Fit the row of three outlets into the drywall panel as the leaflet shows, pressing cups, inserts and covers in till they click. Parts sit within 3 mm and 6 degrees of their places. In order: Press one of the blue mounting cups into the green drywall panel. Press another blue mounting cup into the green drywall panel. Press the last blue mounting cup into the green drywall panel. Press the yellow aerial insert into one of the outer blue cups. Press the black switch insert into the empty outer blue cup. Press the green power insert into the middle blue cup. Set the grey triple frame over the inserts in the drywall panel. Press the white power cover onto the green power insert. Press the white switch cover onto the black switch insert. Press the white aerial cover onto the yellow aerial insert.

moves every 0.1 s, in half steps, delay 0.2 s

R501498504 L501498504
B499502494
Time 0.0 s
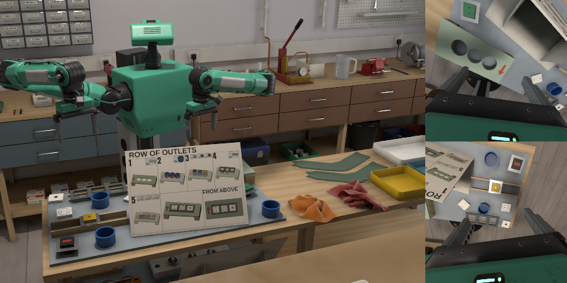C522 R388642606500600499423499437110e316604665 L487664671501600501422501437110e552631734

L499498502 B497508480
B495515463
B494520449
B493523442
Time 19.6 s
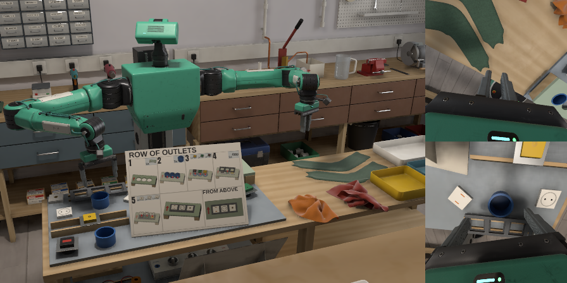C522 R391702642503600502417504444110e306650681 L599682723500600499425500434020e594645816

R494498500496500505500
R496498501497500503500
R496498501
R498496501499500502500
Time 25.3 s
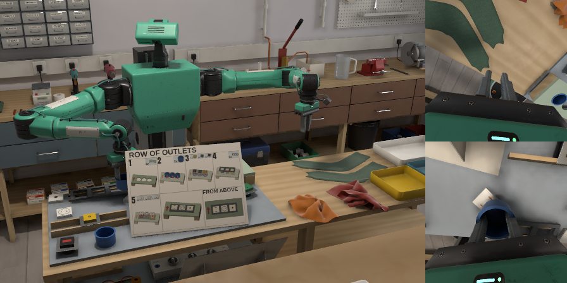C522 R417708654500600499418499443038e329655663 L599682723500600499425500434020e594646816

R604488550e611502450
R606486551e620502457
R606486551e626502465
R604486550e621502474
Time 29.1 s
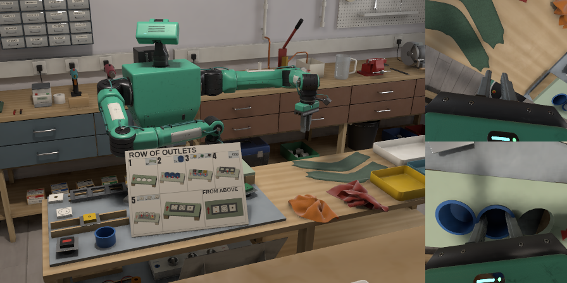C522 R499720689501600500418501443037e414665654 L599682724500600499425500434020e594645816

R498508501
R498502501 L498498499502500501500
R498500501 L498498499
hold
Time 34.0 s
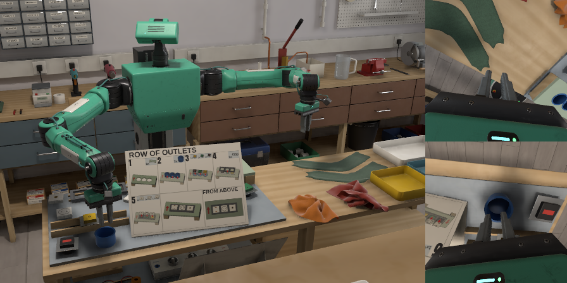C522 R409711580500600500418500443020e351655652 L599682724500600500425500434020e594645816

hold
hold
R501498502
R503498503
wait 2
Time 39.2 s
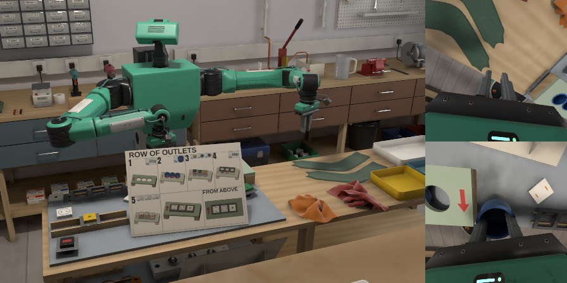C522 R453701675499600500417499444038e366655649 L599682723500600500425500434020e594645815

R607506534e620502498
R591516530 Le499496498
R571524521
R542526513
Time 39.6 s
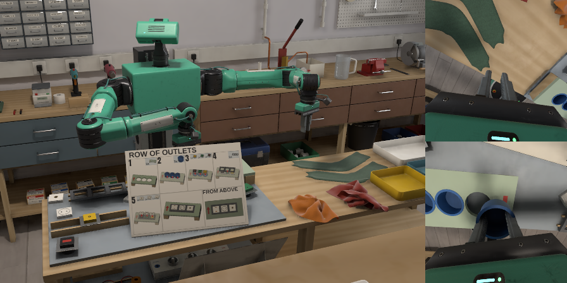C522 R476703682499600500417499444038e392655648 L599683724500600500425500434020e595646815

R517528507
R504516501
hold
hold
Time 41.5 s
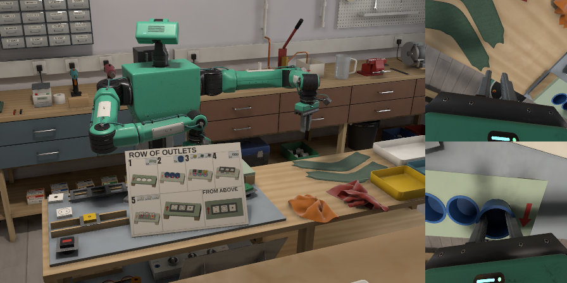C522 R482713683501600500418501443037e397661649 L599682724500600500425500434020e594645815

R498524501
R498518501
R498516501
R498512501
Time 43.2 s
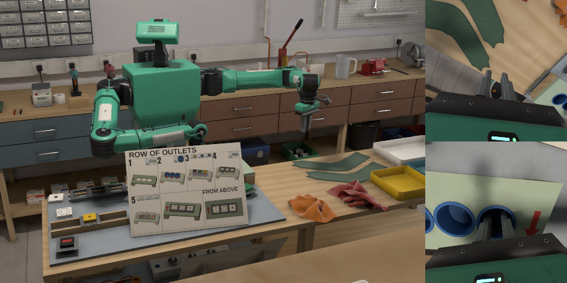C522 R482720683500600500418500443020e397665650 L599682724500600500425500434020e594645815

R498454501
R498442501
R498450501
R498476501
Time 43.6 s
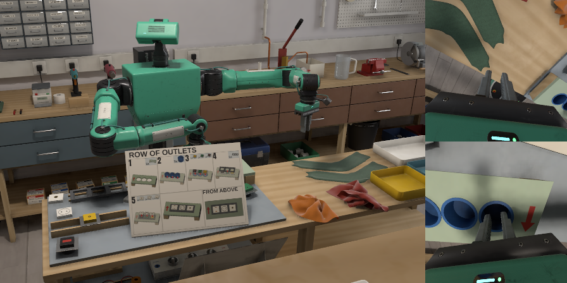C522 R482712683500600500418500443020e397661649 L599682724500600500425500434020e594645815

hold
R498498499
hold
hold
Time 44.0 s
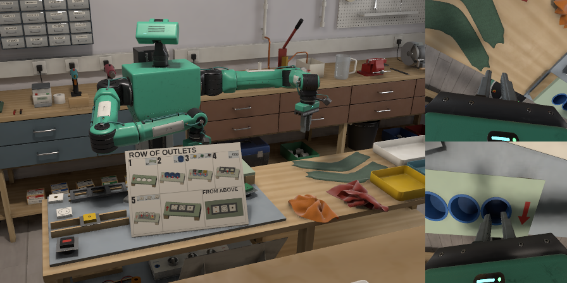C522 R482709683500600500418500443020e397659649 L599682724500600500425500434020e595645815

R481498494500500500540
R459498483500502500540
R431496473500504500540e427494493
R410494465500504500520e404490494
R398492459500504500500e387490499
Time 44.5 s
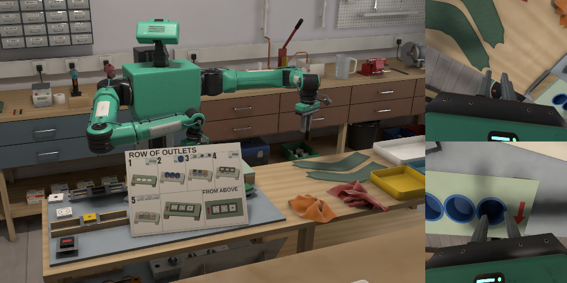C522 R477708681500600500417500444054e388659648 L599682724500600500425500434020e594645815

R390492454500506500500e376496509
R389492454500508500500e376490517
R389494454500508500500
R389492454499508502500
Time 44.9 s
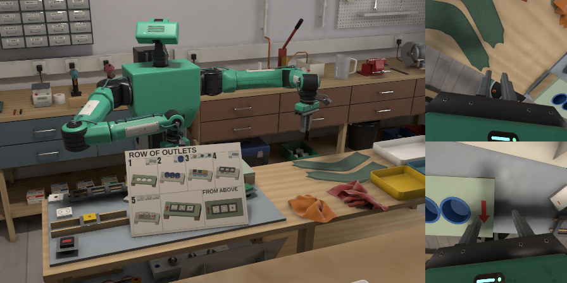C522 R454707672501600500415501447064e362656649 L599682723500600500425500434020e594645815

R387492453499508502500
R389494452502508501500
R390494448502508501500
R395492439499506502500e408480556
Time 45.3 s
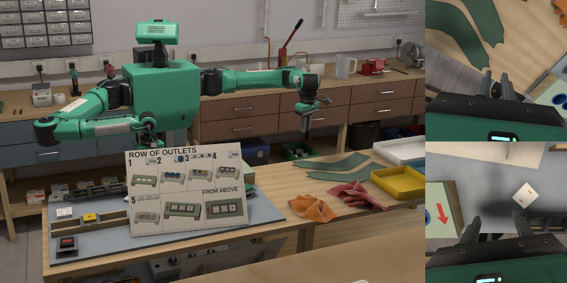C522 R430706661501600500412501453064e335655659 L599682724500600500425500434020e595645815

R404492431499508502500
R413492422500508500500
R422494412500508500500
R438492400499508502500
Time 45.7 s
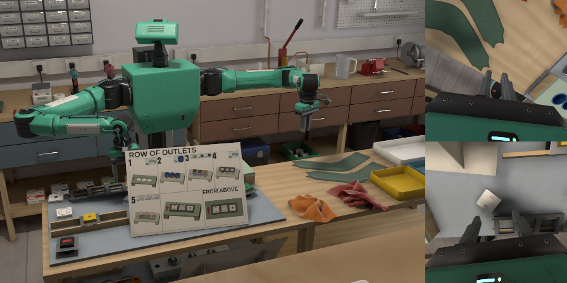C522 R408704648501600501409501458064e317652671 L599682724500600500425500434020e595645815

R453494394499506502500
R465498389498506501500
R470504391498506501500
R478514406500506500500e533500472
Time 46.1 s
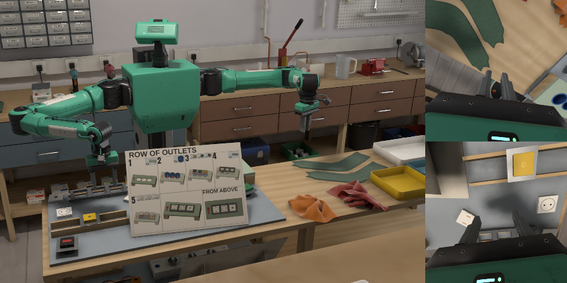C522 R395703625500600501407501462064e316652672 L599682723500600500425500434020e595645815

R483524426
R490528455
R497528482498502501500
R501516496
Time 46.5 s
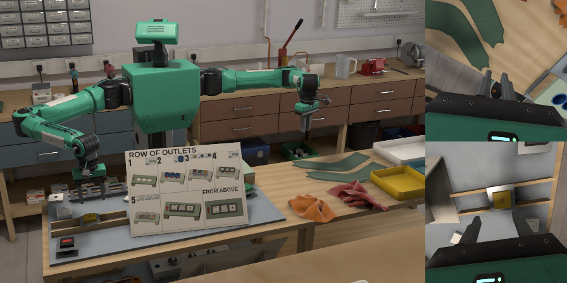C522 R390707607501600501406501466064e321653668 L599682723500600500425500434020e595645815

R502504501498500499500
hold
hold
hold
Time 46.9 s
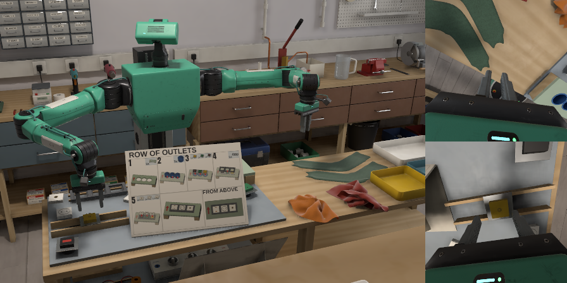C522 R389710605500600500406500466064e322653668 L599682723500600500425500434020e594645815

hold
R501498504
R503498505
hold
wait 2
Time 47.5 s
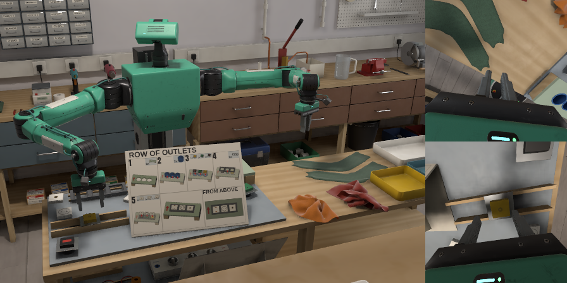C522 R390710606500600500406500466064e322653667 L599682723500600500425500434020e594645815

R494506500
R490516497
R487524496500502500500
R487528496
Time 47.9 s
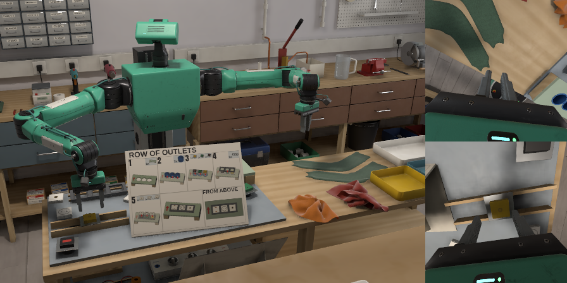C522 R389712605500600500406500466064e321654668 L599682723500600500425500434020e594645815

R490530497
R496530501
R499524502
R499516502
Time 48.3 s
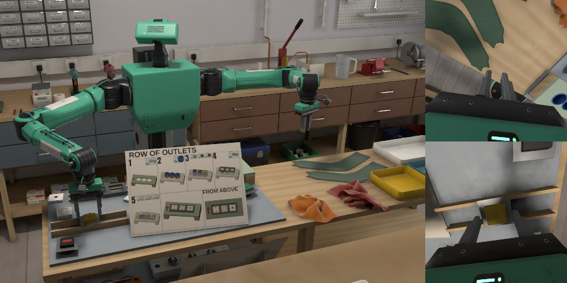C522 R387719604500600500406500467064e321656668 L599682723500600500425500434020e594645815

R499508502
hold
hold
R499498502500502500468
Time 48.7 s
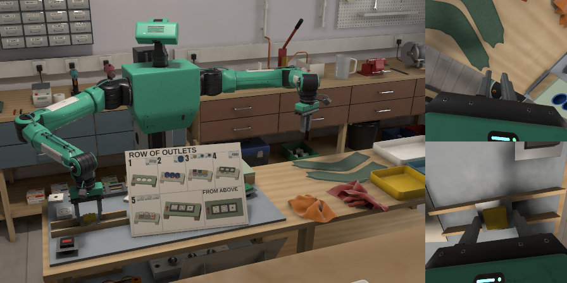C522 R387721604500600500406500467064e321657668 L599682723500600500425500434020e594645815

hold
hold
hold
R499494502
R499478502
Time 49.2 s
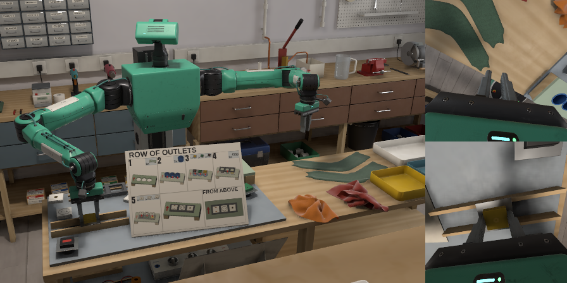C522 R387721604500600500405500468043e321657668 L599682723500600500425500434020e594645815

R499458504
R502436520
R508422542e484472510
R515434575499500502500
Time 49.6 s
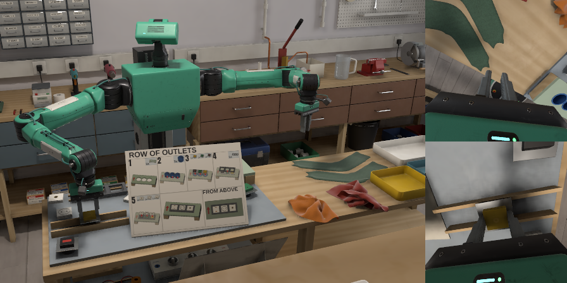C522 R388715605500600500405500468043e320655669 L599682723500600500425500434020e595645815

R522458601
R526478614
R529488617
R536492615
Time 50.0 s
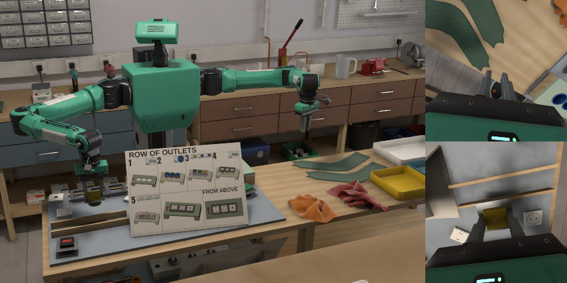C522 R392703622499600499405499468043e314651673 L599682724500600500425500434020e594645815

R546494610
R561494602e521496477
R576496594501498498500e548502460
R590494582e571508444
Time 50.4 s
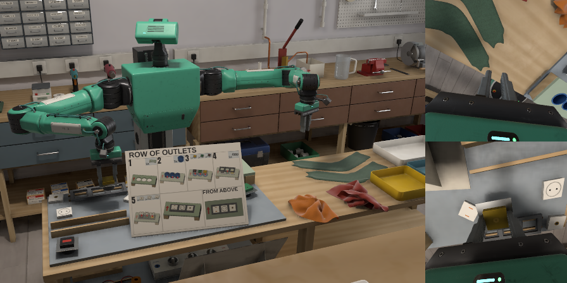C522 R401702646499600500405499468043e315651673 L599682724500600500425500434020e595645815

R598494571500500500500e589510435
R604494558e606504432
R608494549
R612494544
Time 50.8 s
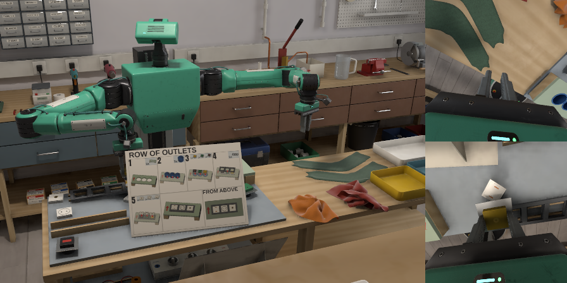C522 R422701663499600500406499467043e333652660 L599682723500600500425500434020e595645815

R613494542
R611492540
R611492540
R611494540e626498484
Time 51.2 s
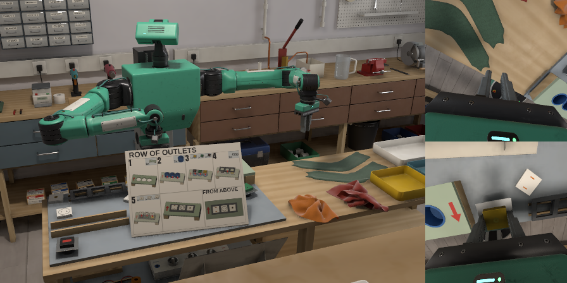C522 R446700672499600500406499467043e362653649 L599682723500600500425500434020e595645815

R611494540e625496494
R611494540e625494502 Le501504498
R609496541
R609494539
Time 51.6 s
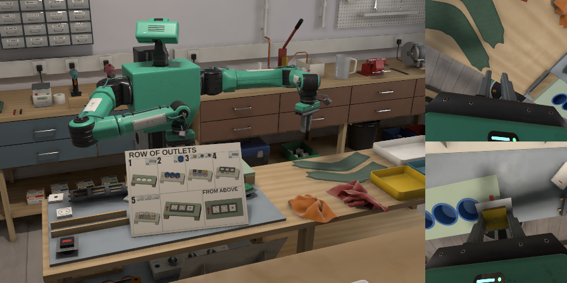C522 R472699680499600500405499467043e390652647 L599682724500600500425500434020e594644815

R611492540
R609500539
R605506538499498498500
R591514532e585500536
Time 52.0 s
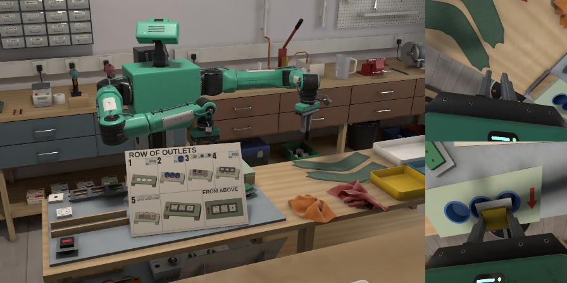C522 R496698688498600500406499467043e416652653 L599682724500600500425500434020e595645815

R572522526 Le501500498
R542526515
R517524505
R502518501
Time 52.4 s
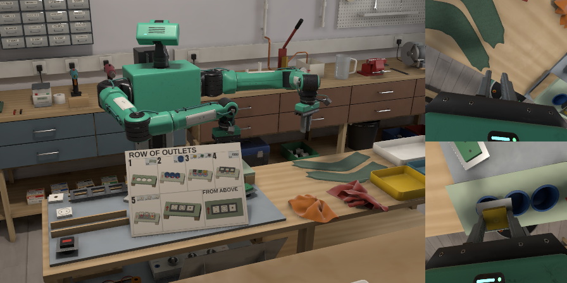C522 R515702695499600500406499467043e431652660 L599682724500600500425500434020e595645815

hold
hold
hold
hold
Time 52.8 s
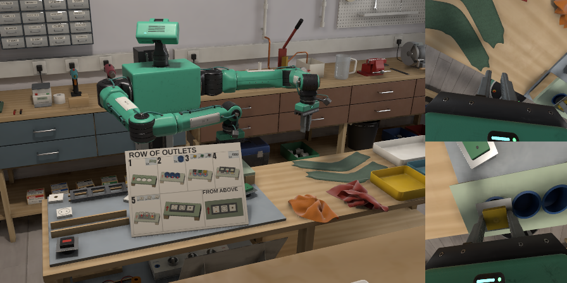C522 R516705695499600500406499467043e432653660 L599682723500600500425500434020e595645815

R496498499
R494498498
hold
hold
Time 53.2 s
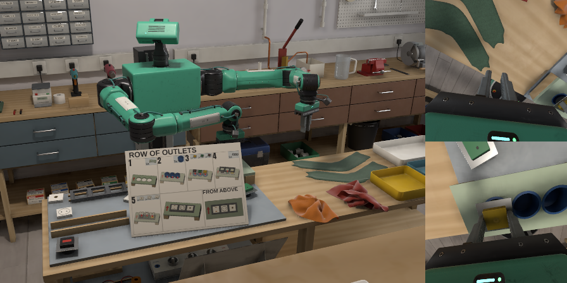C522 R516705695499600500406499467043e431653660 L599682724500600500425500434020e595645815

hold
R497500503501502498500
R496502505503502497500
R495508503
R496514501
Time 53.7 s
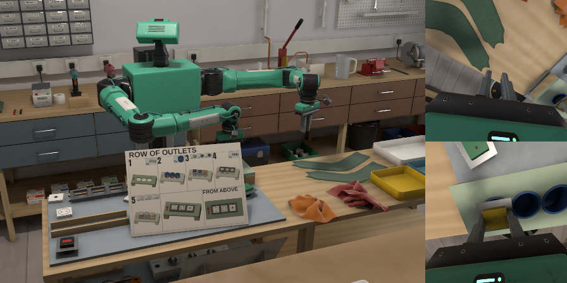C522 R516706695500600501405501467043e431654660 L599682724500600500425500434020e595645815

R498520501
R498522501
R498520501 L498498501
R498516501
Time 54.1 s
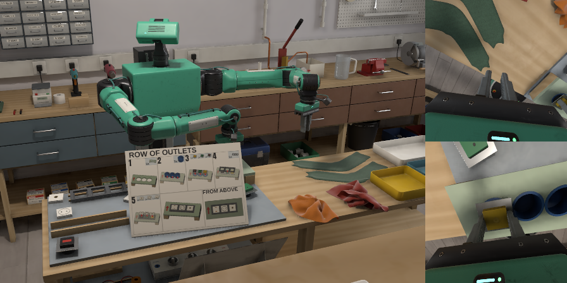C522 R516710695500600501405501467043e430657660 L599682724500600500425500434020e595645815

R498514501
R498512501
R498504501
R498500501
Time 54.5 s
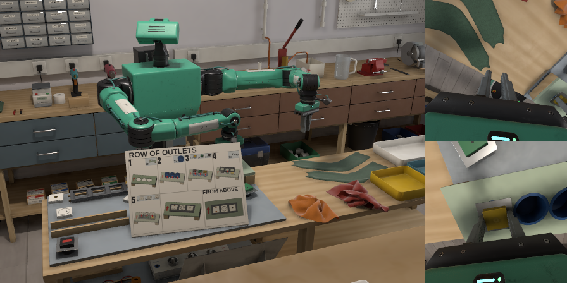C522 R516713695500600501405501467043e430658660 L599682724500600500425500434020e595645815

hold
hold
hold
R498500501500500500521
hold
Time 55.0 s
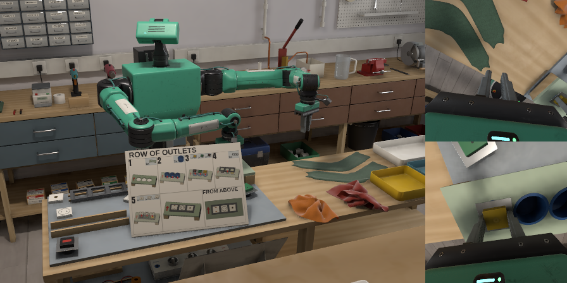C522 R516713695500600501405501467043e430658660 L599682724500600500425500434020e595645815

hold
hold
R496486501
R496468501
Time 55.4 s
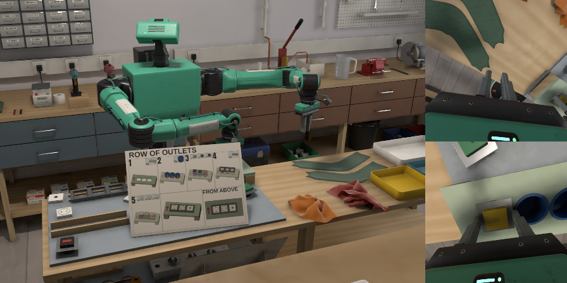C522 R516713695500600501405500467064e430658660 L599682724500600500425500434020e595645815

R479450494
R449442482
R417448471
R396466462
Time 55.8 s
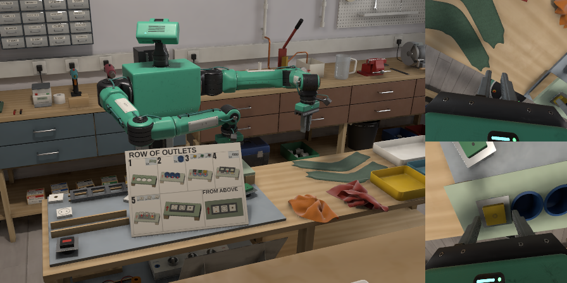C522 R513705694500600501405501467064e426654657 L599682724500600500425500434020e595645815

R385482459500502500500
R381494460e386498470
R381498460e382498477 Le499502498
R381500458499502502500e379502484
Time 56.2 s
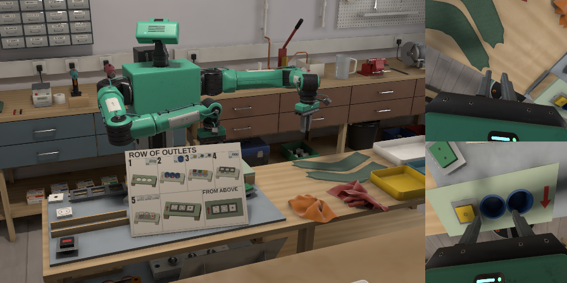C522 R491699686501600501405501468064e403653649 L599682723500600500425500434020e595644815

R381502458e373504491
R381500458e368502500 Le499500498
R379502459e369500511
R379500459500502500500
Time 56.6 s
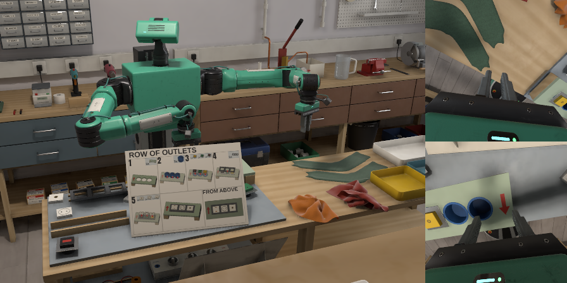C522 R466699677501600500405501469064e375653647 L599682724500600500425500434020e595645815

R381502458
R383500458499502502500
R383502458
R384502457501502502500
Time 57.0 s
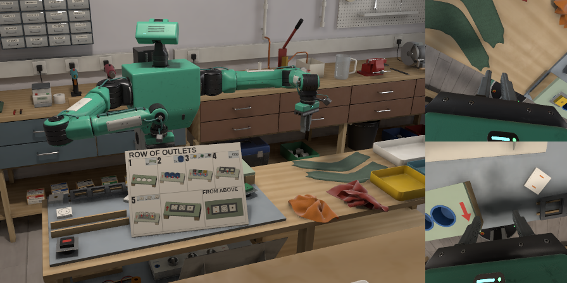C522 R440700668501600500405501470064e346653654 L599682724500600500425500434020e595645815

R385500451e389490565
R391500444500502500500e398486567
R399502432
R412500419499502502500
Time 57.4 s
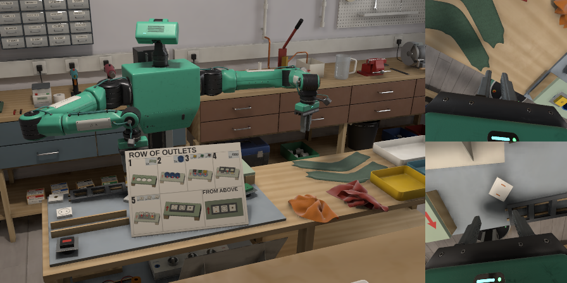C522 R415700658501600501404501471064e321651668 L599682723500600500425500434020e595645815

R424500406499502502500
R437500397
R452500389500502500500
R466500383
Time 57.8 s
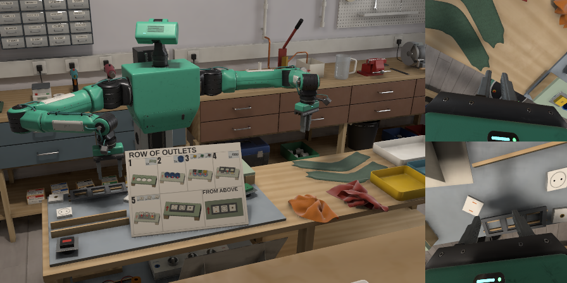C522 R396700640501600501404501472064e311651676 L599682724500600500425500434020e595645815

R474500379498502501500e538498465
R478500379498502501500e543498463
R480500379e550500459
R482500380498502499500
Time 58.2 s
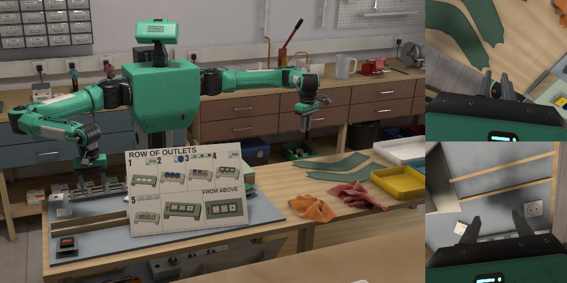C522 R388701614501600501404501473064e317651671 L599682723500600500425500434020e595645815

R482502380
R481506382498502501500
R483514390
R488522409
